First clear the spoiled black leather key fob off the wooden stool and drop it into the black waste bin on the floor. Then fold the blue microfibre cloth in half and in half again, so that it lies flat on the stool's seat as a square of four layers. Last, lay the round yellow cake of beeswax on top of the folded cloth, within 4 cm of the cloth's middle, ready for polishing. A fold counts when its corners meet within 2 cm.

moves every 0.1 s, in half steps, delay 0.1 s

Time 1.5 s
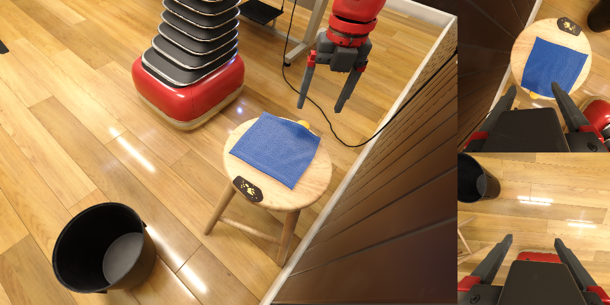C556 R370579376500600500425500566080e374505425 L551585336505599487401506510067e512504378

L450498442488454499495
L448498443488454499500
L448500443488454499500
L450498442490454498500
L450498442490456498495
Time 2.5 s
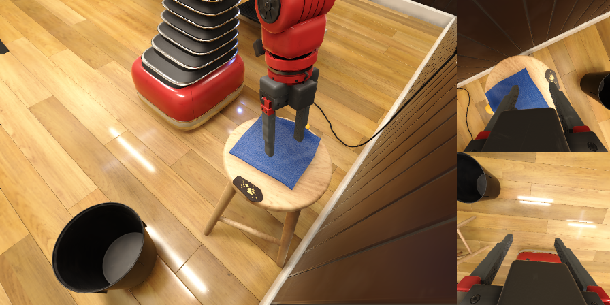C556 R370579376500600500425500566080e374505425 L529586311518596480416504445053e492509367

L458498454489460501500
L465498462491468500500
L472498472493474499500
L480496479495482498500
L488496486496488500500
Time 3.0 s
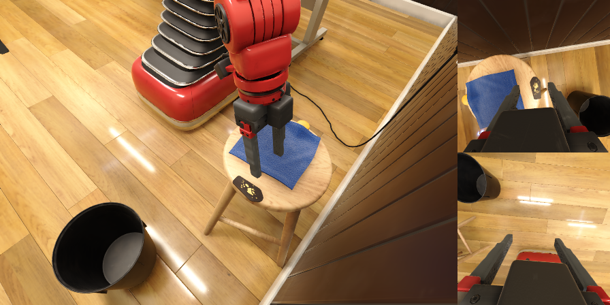C556 R370579376500600500425500566080e374505425 L522586303523595480431501427053e488511362

hold
L496496497
hold
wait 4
L498494505
L499494507
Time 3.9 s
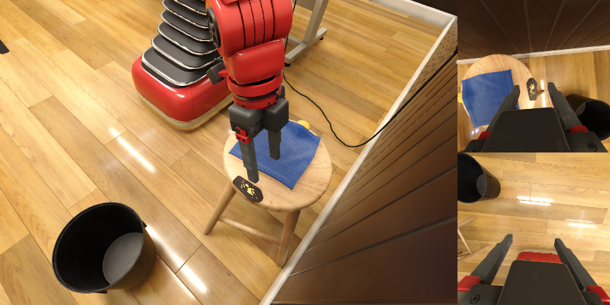C556 R371579376500600500425500566080e374505425 L521586302523595479433500426053e488511362

hold
hold
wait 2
R501504502e501506497 L499502503e501506497
R501516502e501518497 L499514503e501518497
R501532502e501534497 L499530503e499536498
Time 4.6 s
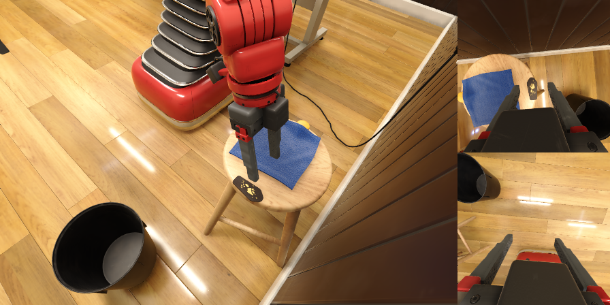C556 R371580376500600500425500566080e374506425 L521587302523595479433500426053e488512362

R499546503e499550498 L499546503e499552498
R499560503e499560498 L499560503e501562497
R499568503e501566497 L499568503e501566497
R500566504e501564497 L499566503e501564497
R501562502e501562497 L499560503e501562497
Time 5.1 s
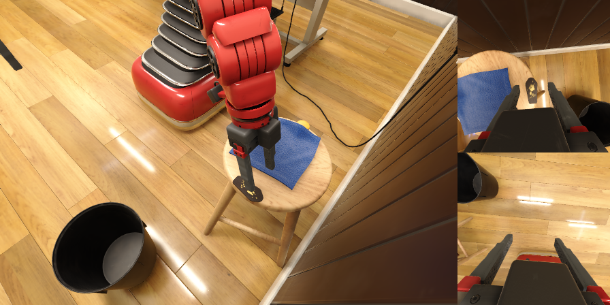C556 R370593376500600500425500566080e374518425 L521600302523595479433500426053e488524362

R501558502e501560497 L499556503e501560497
R501556502e501558497 L499554503e501560497
R501554502e499558498 L499552503e501558497
R499554503e499558498 L502554504e501560497
R499554503e499558498 L502554504e501560497
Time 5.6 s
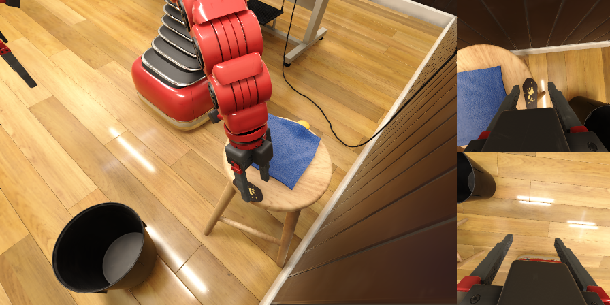C556 R371605376500600500425500566080e374530425 L521612302523595479433500426053e488537362

R499550503e499556498 L499548503e499556498
R501538502e499546498 L499536503e499546498
hold
hold
hold
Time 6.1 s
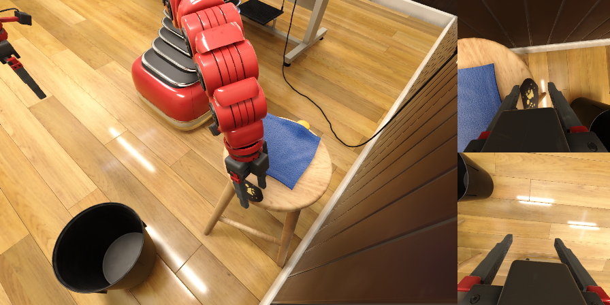C556 R371613376500600500425500566080e374538426 L521619302523595479433500426053e487545362

hold
R499500503
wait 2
L501498502
L503500505
L506502508500498500500
L508504512
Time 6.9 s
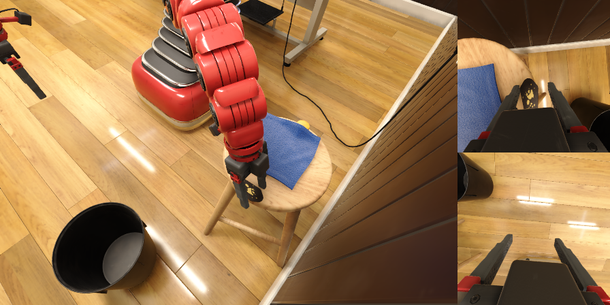C556 R370613376500600500425500566080e374538425 L521620302523595479433500426053e487545362

L510504511
L509506509
L506508508
L503510505
L502512504
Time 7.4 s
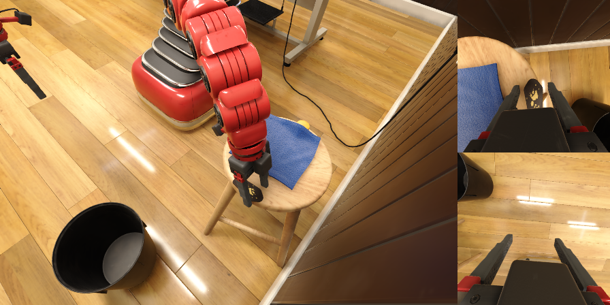C556 R370613376500600500425500566080e374538425 L523622304523595480434500425053e488546363

L499512503
L501512502
L499496503
hold
hold
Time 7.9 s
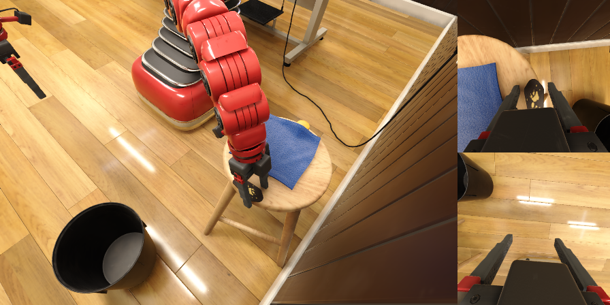C556 R370613376500600500425500566080e374538425 L523623304523595480434500425053e488547363

hold
hold
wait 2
L501496502499500498495
hold
hold
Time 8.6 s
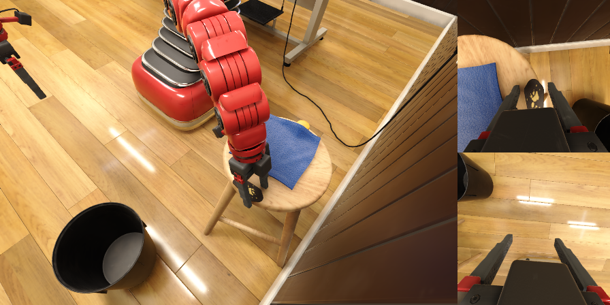C556 R370613376500600500425500566080e374538425 L523623304523595479434500425048e488547363

L500496504500500500495
hold
L499496503500500500495
hold
L498498501500500500495
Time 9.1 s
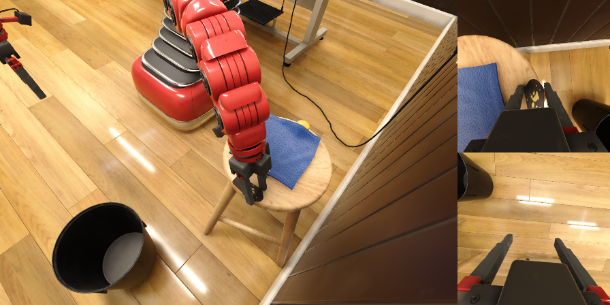C556 R370613376500600500425500566080e374538425 L523623304524595480434500425039e488547363

hold
L499496503500500500495
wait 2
L501478502
L496458502
L477444498497508499500
L449446497495516498500
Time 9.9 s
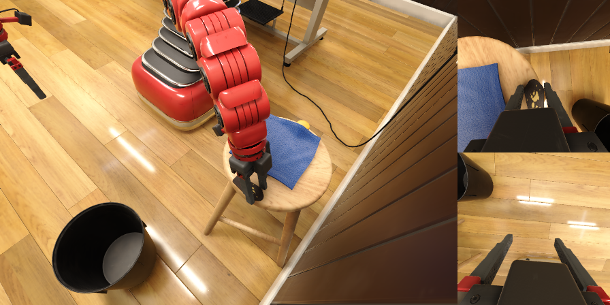C556 R370613376500600500425500566080e374538425 L523619304523595480434500425038e487545364

L413460493492528497500
L385478491492536497500
L367492487489544497500e435554544
L361502488489546497500e449562544
L361514488488546495500
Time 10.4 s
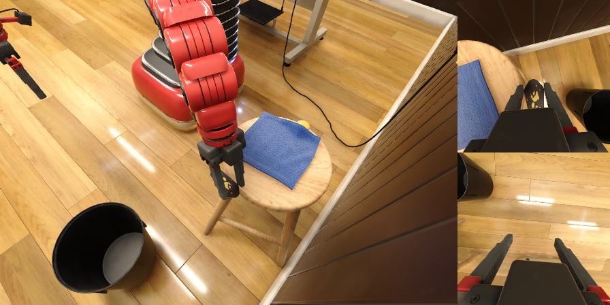C556 R371613376500600500425500566080e374538425 L502614302519593469418497442038e474553372

L363526487489544497500
L363542487489542497500
L367550487488542499500
L369556486488542499500
L367556487488544499500
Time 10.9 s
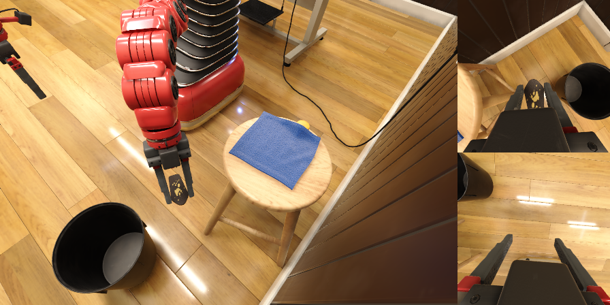C556 R370613376500600500425500566080e374538425 L474621299510590457404497471038e467567378

L368556489487542497500
L368556489487542497500
L371558490487542497500
L371558490489542497500
L377554489489540497500
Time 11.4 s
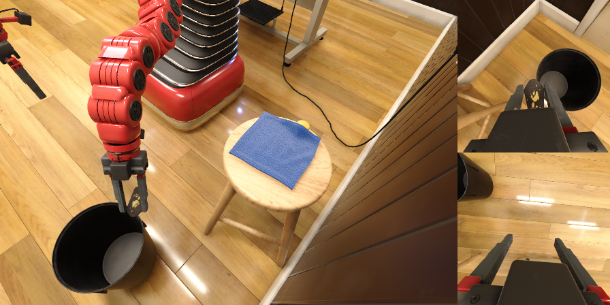C556 R370613376500600500425500566080e374538425 L446634296497586449400497502038e456577381

L385548489489536497500
L400542493490532498500
L419532495490526498500
L444520495493518499500
L465512498496512500500
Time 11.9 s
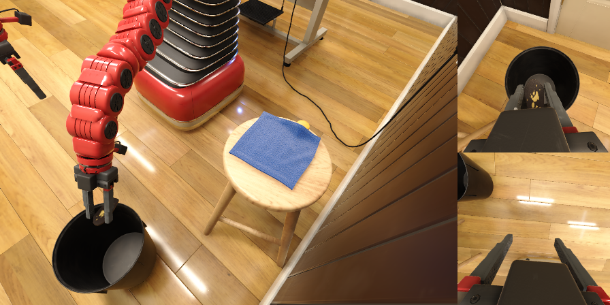C556 R370613376500600500425500566080e374538425 L423644294485582445403500526038e445580380

L481504498
hold
hold
hold
hold
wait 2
